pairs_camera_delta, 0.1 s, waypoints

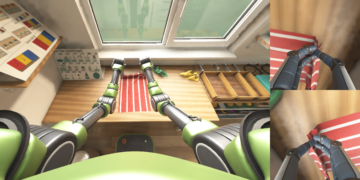R 88 -165 932, 0 53 85, -15 84 -53, 0, tips 0 -6 145, 12 4 146, -12 5 147. L -127 -158 927, 1 54 84, -10 -84 54, 0, tips 0 5 143, 12 -4 144, -12 2 144. Base. Head 0 58. Camera 1549, 0 -53 -85

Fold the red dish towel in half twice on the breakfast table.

R: position x=+2 y=+7 z=-27 rotation rx=+0.0 ry=+0.6 rz=+0.7 thumb thumb_x=+0 thumb_y=+29 thumb_z=-19 index index_x=+0 index_y=-23 index_z=-13 middle middle_x=+0 middle_y=-24 middle_z=-13 | L: position x=+0 y=+6 z=-27 rotation rx=-0.9 ry=+0.0 rz=-0.1 thumb thumb_x=+0 thumb_y=-23 thumb_z=-15 index index_x=+0 index_y=+18 index_z=-9 middle middle_x=+0 middle_y=+16 middle_z=-10 | base forward=+0 left=+0 turn_left=+0.0 | head pan=+0.2 tilt=+0.0
